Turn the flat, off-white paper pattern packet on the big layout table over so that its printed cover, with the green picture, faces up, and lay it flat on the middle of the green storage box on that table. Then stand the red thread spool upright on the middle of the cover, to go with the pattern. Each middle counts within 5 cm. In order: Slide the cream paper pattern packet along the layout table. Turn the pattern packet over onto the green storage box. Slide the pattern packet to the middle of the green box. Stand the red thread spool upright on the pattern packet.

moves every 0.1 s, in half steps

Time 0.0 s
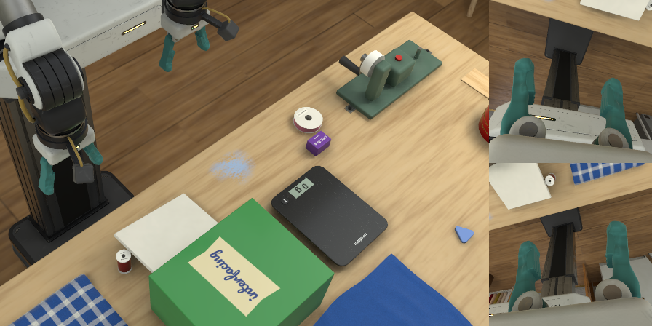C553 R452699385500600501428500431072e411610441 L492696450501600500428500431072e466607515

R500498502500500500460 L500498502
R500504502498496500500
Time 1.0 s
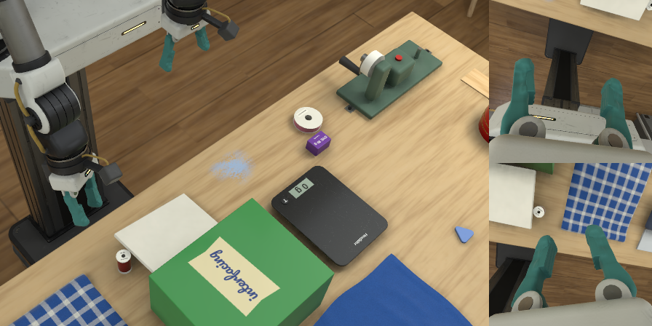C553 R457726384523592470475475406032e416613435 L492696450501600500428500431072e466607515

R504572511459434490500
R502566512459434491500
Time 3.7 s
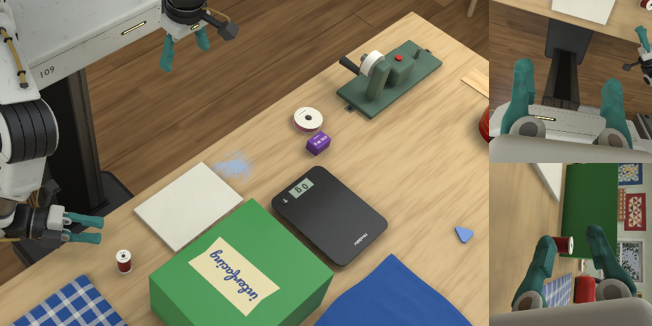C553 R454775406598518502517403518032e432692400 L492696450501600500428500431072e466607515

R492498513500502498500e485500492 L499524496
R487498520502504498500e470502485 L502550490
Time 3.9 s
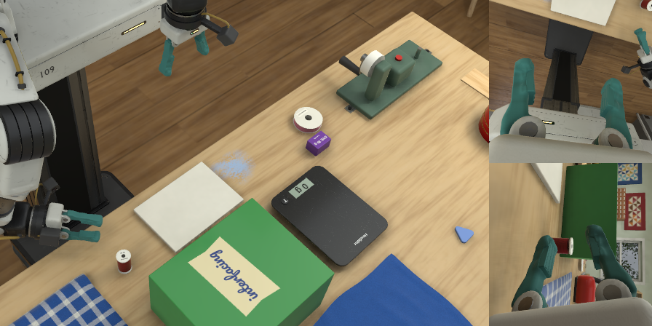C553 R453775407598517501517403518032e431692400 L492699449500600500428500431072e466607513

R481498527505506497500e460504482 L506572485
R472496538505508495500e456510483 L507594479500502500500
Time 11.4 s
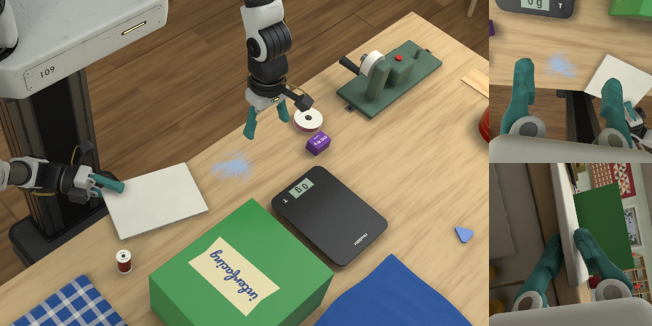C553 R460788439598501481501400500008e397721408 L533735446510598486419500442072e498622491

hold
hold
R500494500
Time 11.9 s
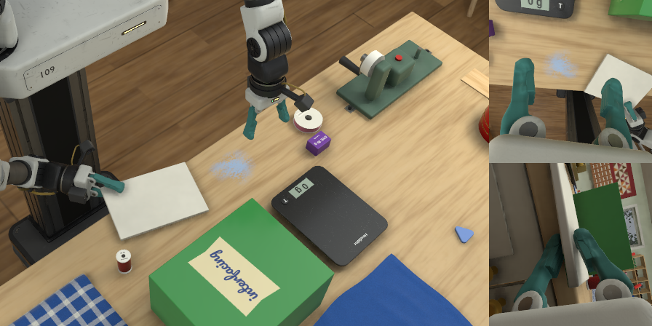C553 R460787439598501481501400499008e397721408 L533735446510598486419500442072e498622491

R502446498509500497500
R505422495519500495500
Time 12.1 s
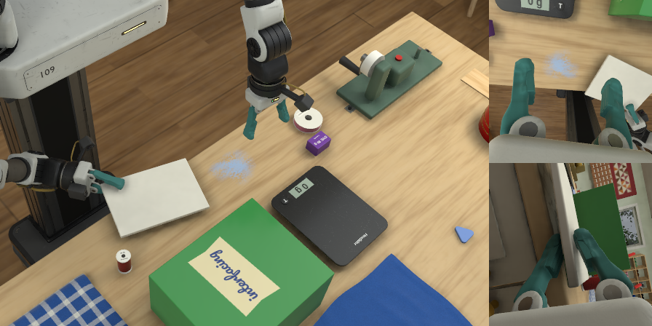C553 R461782439598501481501400497008e397718405 L533735446510598486419500442072e498622491

R507404491530500493500e485438455
R512396486544500489500
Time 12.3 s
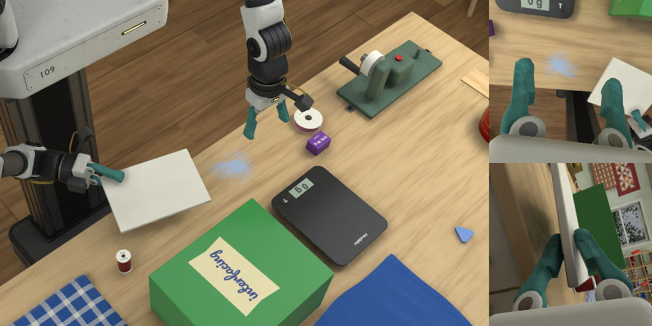C553 R461774438598502481499401488008e396712400 L533735446510598486419500442072e498622491

R513396480559500485500
R516404476572500483500
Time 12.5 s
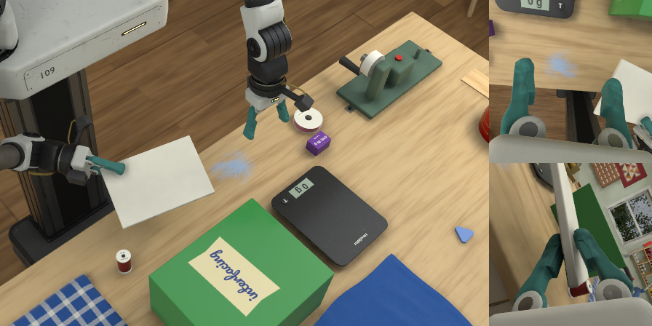C553 R462766437598502481497403474008e394704396 L533735446510598486419500442072e498623492

R519412471582500483500
R521424467588500481500
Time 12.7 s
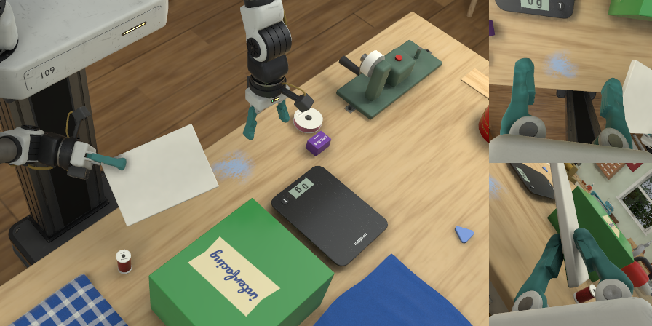C553 R464757434598501481492413451008e393697393 L533735446510598486419500442072e498623491

R524436463591498478500
R526448464587498477500e481454493
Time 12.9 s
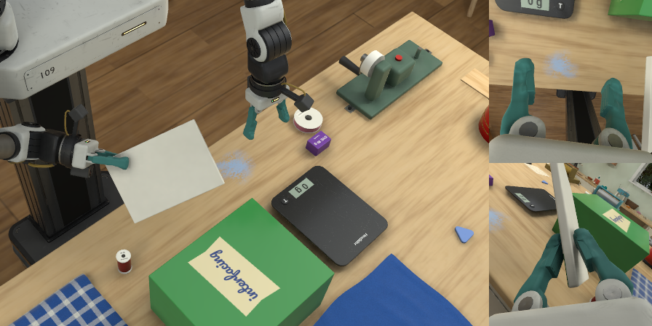C553 R467748429598500482486440422008e392690392 L533735446510598486419500442072e498623491

R528454462586498479500
R529458460588498479500
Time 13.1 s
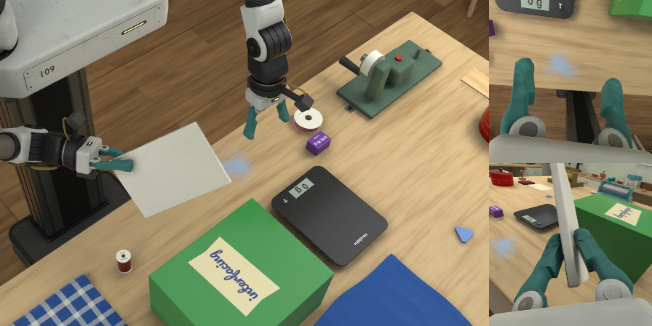C553 R469744427598499482483459410008e390686391 L533735446510598486419500442072e498622491

R531466456588498479500
R534474451588498479500
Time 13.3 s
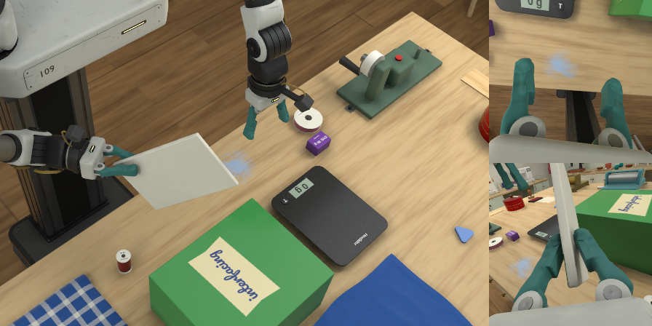C553 R473740421598497482482497402008e389683391 L533735446510598486419500442072e498622491

R535482447588496481500e488484500
R535488445588496483500
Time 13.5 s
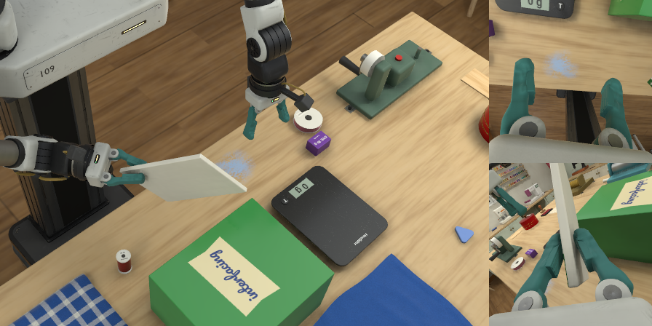C553 R477738416598496483484527405008e388681391 L533735446510598486419500442072e498622491

R537492445590496484500
R539500443590496484500
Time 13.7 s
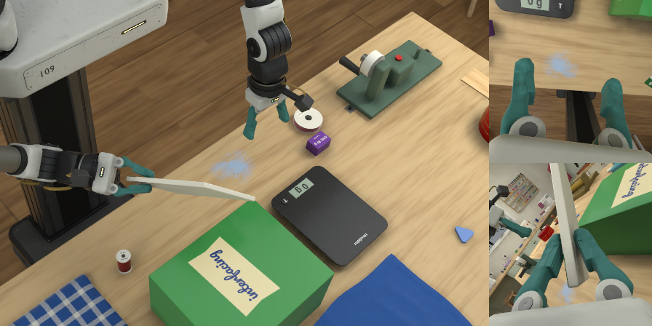C553 R480738410598496483488556418008e387680391 L533735446510598486419500442072e498622491

R542510442590496484500
R541518444585498487500e508520499
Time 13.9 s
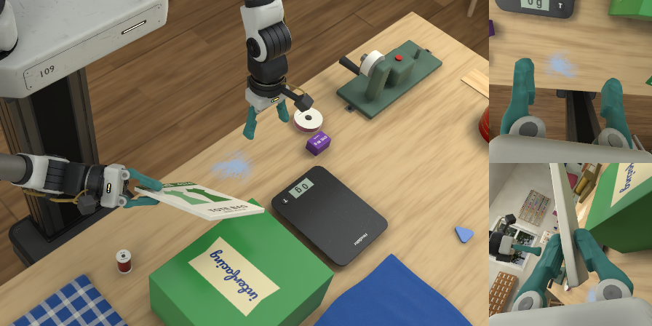C553 R485738404598495483493579439008e388681391 L533735446510598486419500442072e498622491

R537524447580498490500
R532530452572498491500
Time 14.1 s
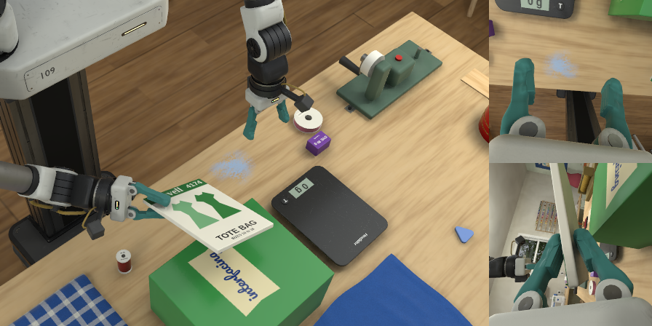C553 R489741398598497482497593463008e389683391 L533735446510598486419500442072e497623492

R527532460562500494500
R519530473547500497500
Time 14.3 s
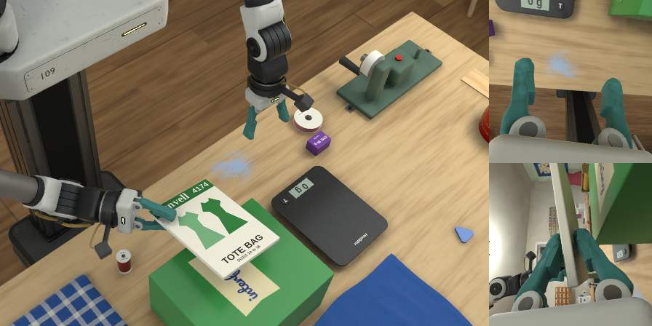C553 R491743395598497483499598480008e391685391 L533735446510598486419500442072e497623492

R511524483533500499500
R503514492516500499500
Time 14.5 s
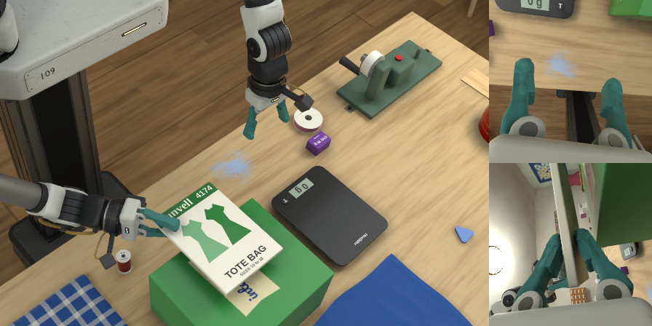C553 R493747391598499482500600497008e392687391 L533735446510598486419500442072e497623492

R500506498
R500500502
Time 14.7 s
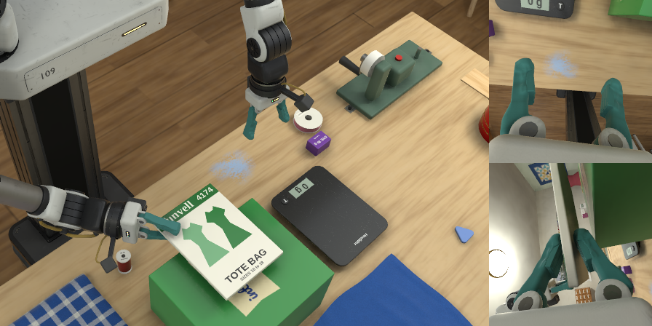C553 R493748391598499482501600500008e392687391 L533735446510598486419500442072e497623492

R500498502500500500500
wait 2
R499500504
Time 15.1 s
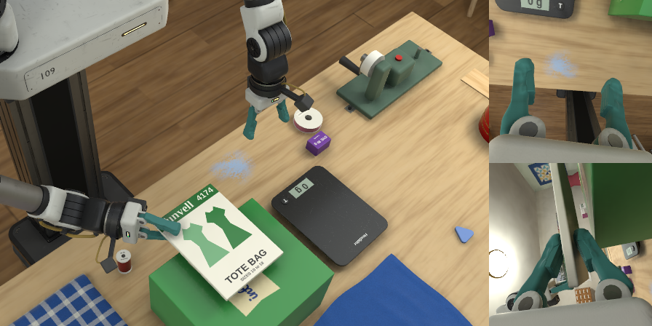C553 R493748391598500482500600500008e393687391 L533735446510598486419500442072e497623492

R499504504
R500510502
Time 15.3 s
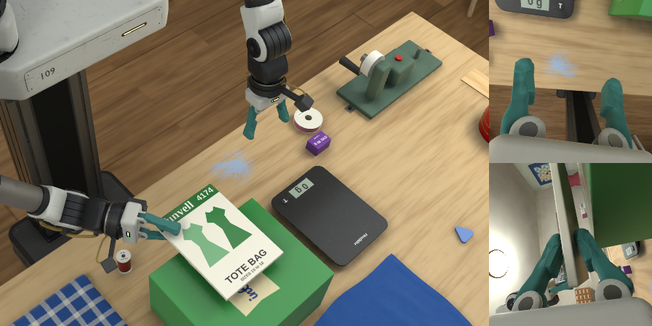C553 R493748391598500482500600500008e393688391 L533735446510598486419500442072e497623492

R500516502
R500518502
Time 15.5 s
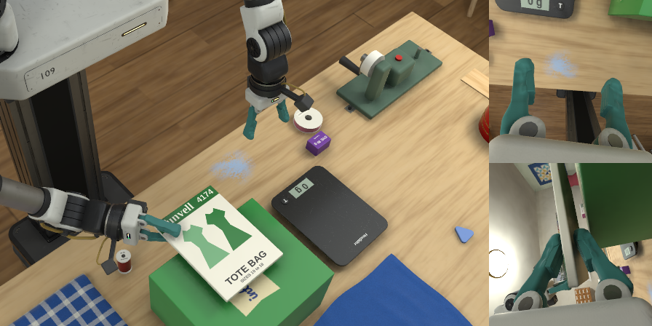C553 R493750391598500482500600500008e393689391 L533735446510598486419500442072e497623492

R498518502
R498514502
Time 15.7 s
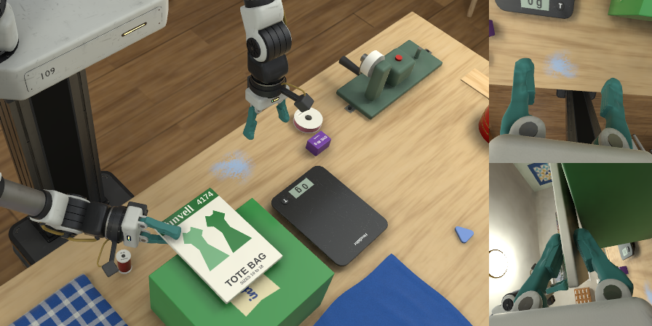C553 R493752391598500482500600500008e394690391 L533735446510598486419500442072e497623492

R498508502
R500504502
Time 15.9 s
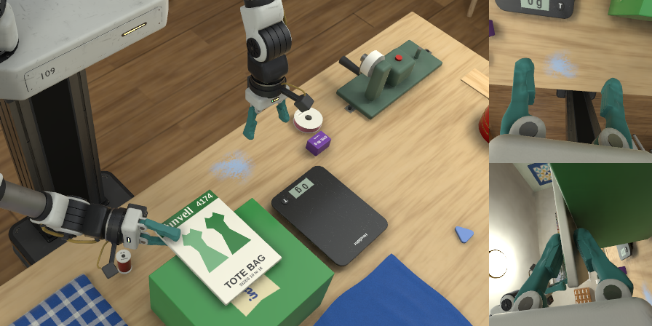C553 R493753391598500482500600500008e394691392 L533735446510598486419500442072e497623492

R500500502
hold
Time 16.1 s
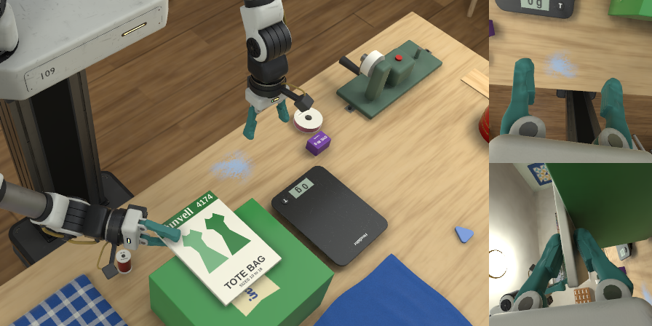C553 R493753391598500482500600500008e395692392 L533735446510598486419500442072e497623492

hold
R500498502500500500540
R500498502500500500540
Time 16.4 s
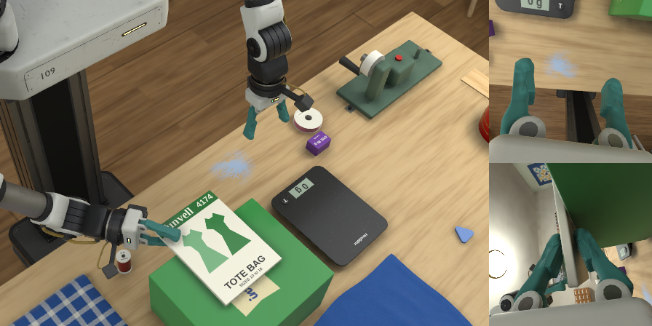C553 R493753391598500482500600500008e395691392 L533735446510598486419500442072e497623492

R500498502500500500540
R498498502500500500540
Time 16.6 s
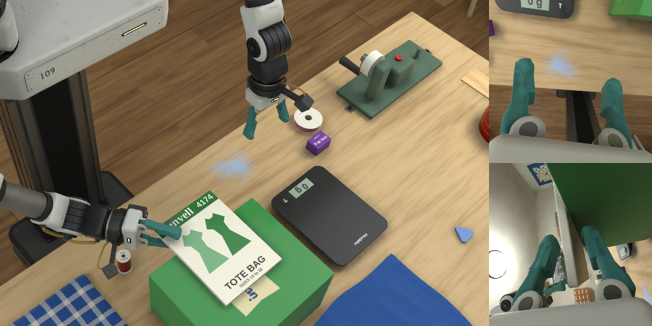C553 R493753391598500482500600500024e395691392 L533735446510598486419500442072e497623492

R498498502500500500535
hold
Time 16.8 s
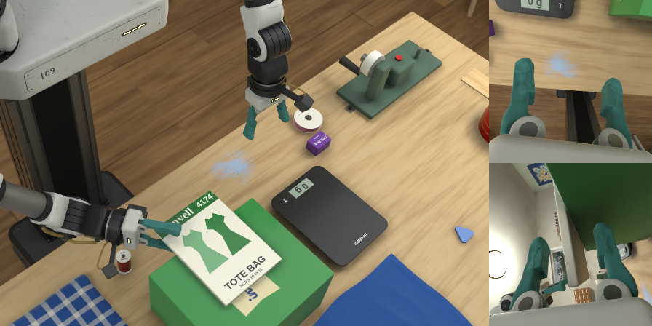C553 R493753391598500482500600500048e395691392 L533735446510598486419500442072e497623492

hold
hold
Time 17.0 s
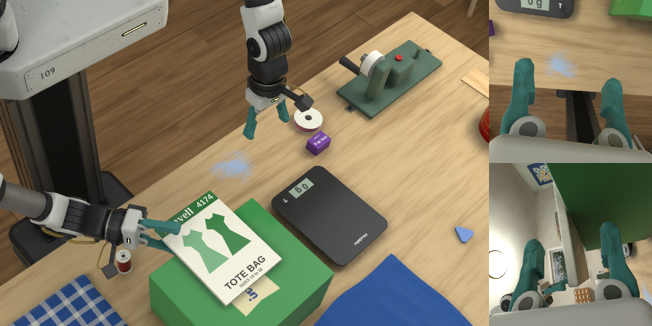C553 R493753391598500482500600500071e395691392 L533735446510598486419500442072e497623492

hold
hold
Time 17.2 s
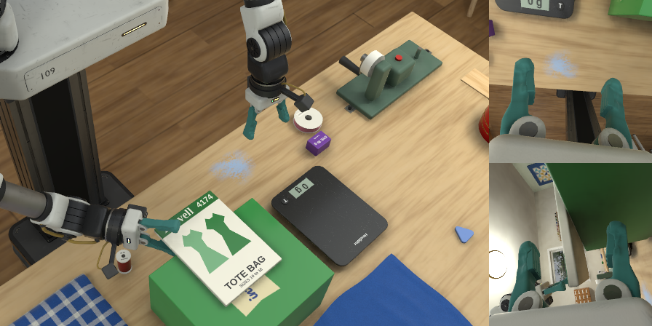C553 R493753391598500482500600500072e395691392 L533735446510598486419500442072e497623492

R493498505
R485498506
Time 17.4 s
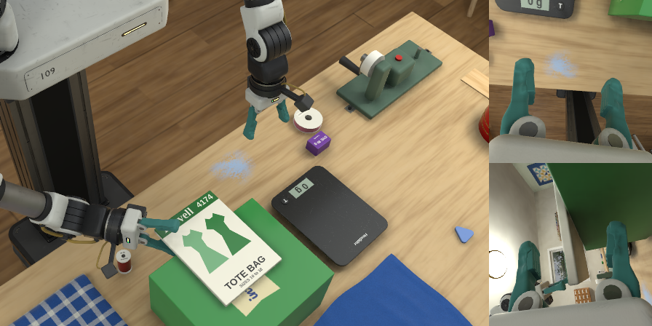C553 R493753391598500482500600500072e394691392 L533735446510598486419500442072e497623492

R466498509 L496498499
R446498510 L495500493
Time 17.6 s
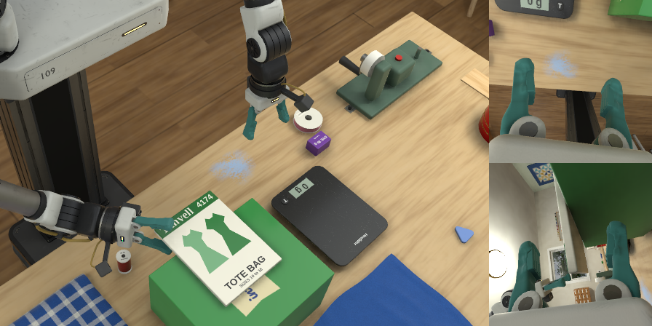C553 R489753392598500482500600500072e393691392 L533735445510598486419500442072e497623492

R435498512495500503500e457484503 L491500482498502498500
R435502512490502511500 L487500468496504497500
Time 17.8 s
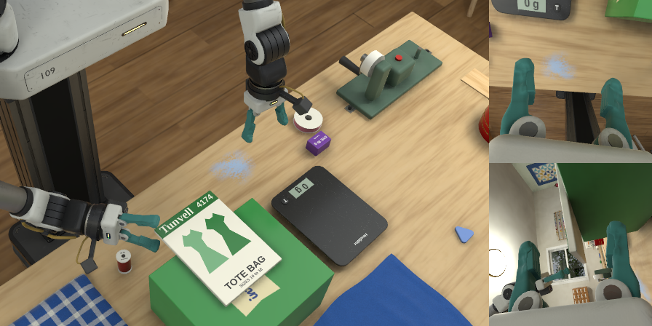C553 R482753393598501482498600498072e388689392 L532735443511598485418500443072e497623491

R448506510480506521500 L483502453494506497500
R465510507470510534500 L477506438492508497500
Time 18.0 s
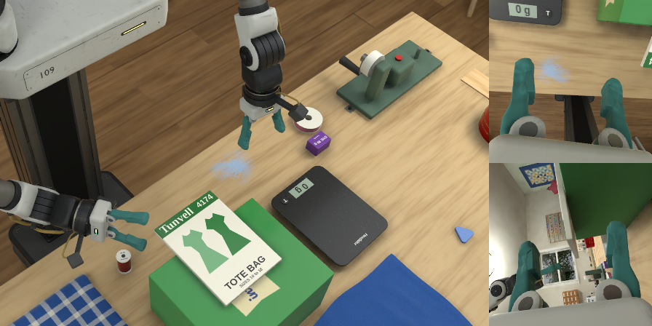C553 R477754394597508479490599491072e385686392 L530736438511598483417500444072e497624488

R477514506465510545500 L475506427491510494500
R481514507464508551500 L472506423489510494500
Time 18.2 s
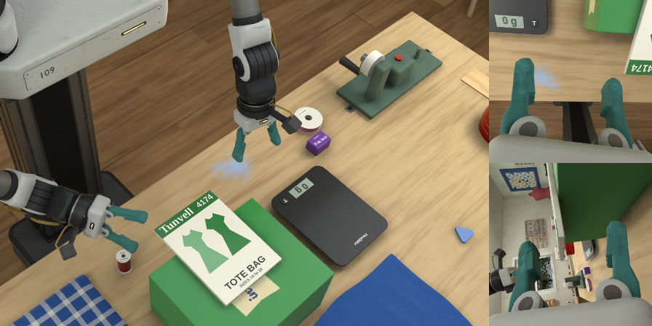C553 R475756394594521474473594480072e383682392 L528737430513597480415500447072e496625485

R482514509465504553500 L470506418489510494500
R482514509467500556500 L468508418489510494500
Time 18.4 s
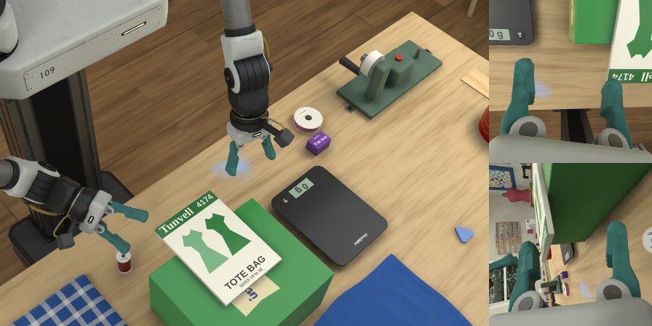C553 R473757395589534469457585470072e385677391 L525737421513596476413500450072e495628481

R480514509469498558500 L469508416489512494500
R478514509470494560500 L472508419489512494500
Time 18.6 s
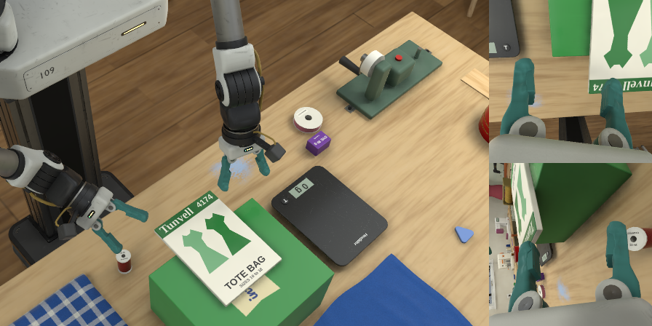C553 R471759395581548466441571461072e390671390 L522739413514595472411500454072e493630477

R480514509474490561500 L472506419491510494500
R480514509478486561500 L472506419491510494500
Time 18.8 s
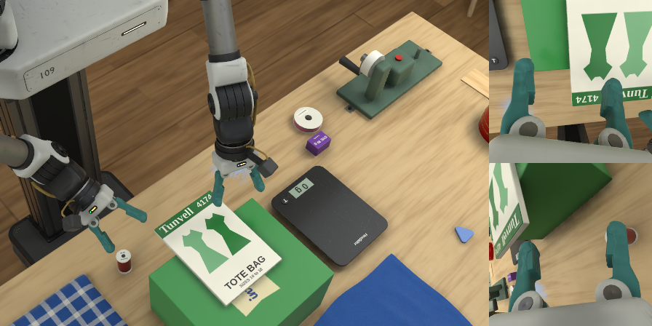C553 R470760396574558465433558455072e398663390 L520739407515594470410500456072e491633473

R478514509484484562500 L470506420489510494500
R476514508488480563500 L473510427489510494500
